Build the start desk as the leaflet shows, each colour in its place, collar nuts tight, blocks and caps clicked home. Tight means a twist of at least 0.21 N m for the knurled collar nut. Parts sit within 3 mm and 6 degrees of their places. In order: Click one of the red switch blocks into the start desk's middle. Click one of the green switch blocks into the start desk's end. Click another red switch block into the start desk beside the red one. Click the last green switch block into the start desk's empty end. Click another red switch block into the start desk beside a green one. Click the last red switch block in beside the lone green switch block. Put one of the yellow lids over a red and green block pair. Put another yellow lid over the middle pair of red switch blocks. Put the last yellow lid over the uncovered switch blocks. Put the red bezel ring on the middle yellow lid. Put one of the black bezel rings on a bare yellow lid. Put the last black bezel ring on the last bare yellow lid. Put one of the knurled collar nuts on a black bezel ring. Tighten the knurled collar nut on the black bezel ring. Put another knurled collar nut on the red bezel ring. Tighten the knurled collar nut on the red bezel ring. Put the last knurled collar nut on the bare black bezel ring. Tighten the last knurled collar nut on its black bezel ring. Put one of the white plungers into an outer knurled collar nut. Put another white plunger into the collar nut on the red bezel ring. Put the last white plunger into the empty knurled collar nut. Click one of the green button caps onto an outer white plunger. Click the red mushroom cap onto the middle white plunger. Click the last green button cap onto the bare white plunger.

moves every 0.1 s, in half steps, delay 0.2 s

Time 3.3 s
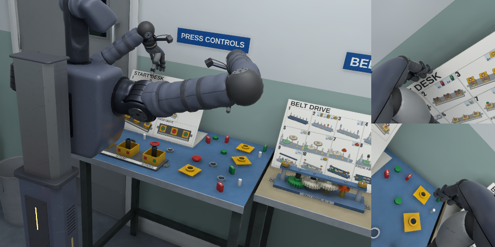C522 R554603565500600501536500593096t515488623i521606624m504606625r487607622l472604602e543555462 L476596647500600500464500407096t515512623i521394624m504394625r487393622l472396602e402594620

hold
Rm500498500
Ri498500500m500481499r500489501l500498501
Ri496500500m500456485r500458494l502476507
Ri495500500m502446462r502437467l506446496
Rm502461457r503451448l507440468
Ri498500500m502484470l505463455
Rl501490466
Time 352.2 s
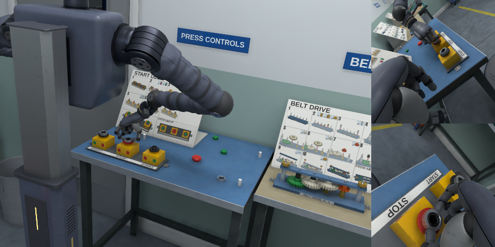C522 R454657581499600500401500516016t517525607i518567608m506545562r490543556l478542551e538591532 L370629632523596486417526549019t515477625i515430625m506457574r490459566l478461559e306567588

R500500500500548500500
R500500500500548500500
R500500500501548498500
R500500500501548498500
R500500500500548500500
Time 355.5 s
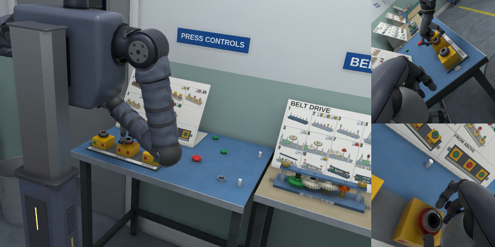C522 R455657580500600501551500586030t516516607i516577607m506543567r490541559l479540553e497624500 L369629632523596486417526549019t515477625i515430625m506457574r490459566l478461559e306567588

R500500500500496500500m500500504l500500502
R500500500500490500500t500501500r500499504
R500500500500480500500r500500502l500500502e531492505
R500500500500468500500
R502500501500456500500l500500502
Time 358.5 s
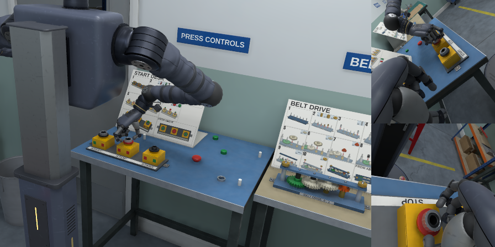C522 R454656581499600500420499440030t516516607i516578607m506544574r490540566l479539559e530588549 L369629632523596486417526549019t515477625i515430625m506457574r490459566l478461559e306567588

R498500499499442497500
R501500498499442497500
R501500498500442500500
R501500498500442500500
R501498498500444500500e463486535
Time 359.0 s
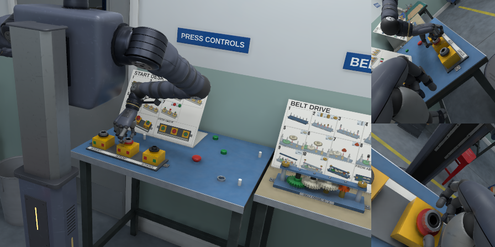C522 R453656580500600500464499407030t516516607i516578607m506544574r490540566l479539559e520586560 L369629632523596486417526549019t515477625i515430625m506457574r490459566l478461559e306567588

R499498497500444500500
R499500497501446498500
R501502498501452498500
R501500498500464500500
R500500500500476500500
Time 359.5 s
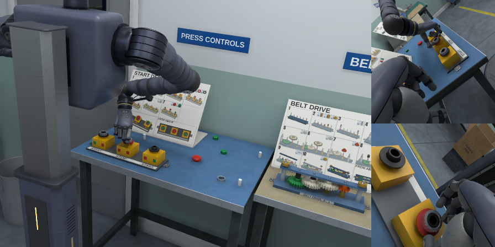C522 R453656580500600500516500401030t516516607i516578607m506544574r490540566l479539559e510583568 L369629632523596486417526549019t515477625i515430625m506457574r490459566l478461559e306567588

R500500500500486500500
R500500500500494500500
hold
hold
Rt501505499i500496500
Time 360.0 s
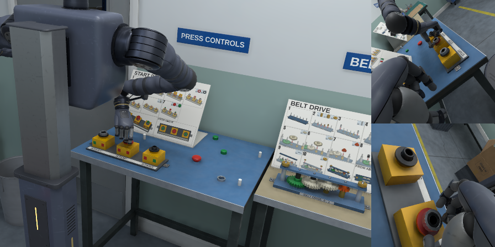C522 R453656580500600500533500406030t516516607i516578607m506544574r490540566l479539559e507582570 L369629632523596486417526549019t515477625i515430625m506457574r490459566l478461559e306567588

Rt501506499i500495500
Ri500495500
Ri501495500
Rt500501500i500495500
Rt500501500i500495500
Rt500496500i501496500
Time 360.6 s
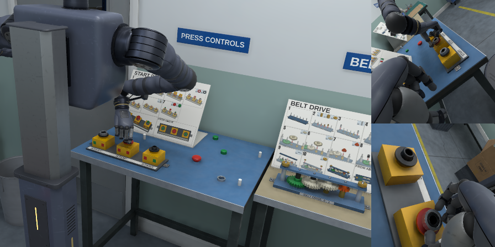C522 R453656580500600500533500405020t516522606i517571607m506544574r490540566l479539559e507582570 L369629632523596486417526549019t515477625i515430625m506457574r490459566l478461559e306567588

Rt500499500i500500501
Rt500503499i500497499m500500499r500500499
Rt501508498i501494497m500500497r500500497l500500497
Rt501509498i502492497
Ri501493497m500500497r500500497
Rt500508498i501492497m500500497r500500497l501501498
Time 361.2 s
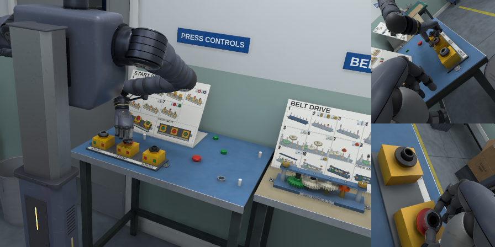C522 R453656580500600500533500405017t517524606i517567607m506544572r490540564l479539558e507582570 L369629632523596486417526549019t515477625i515430625m506457574r490459566l478461559e306567588

Ri501491497m500500497l501501498
Rt501508498m500500497r500500497l500501498
Rm500500497l500500498
Rm500500497r500501497l500500498
hold
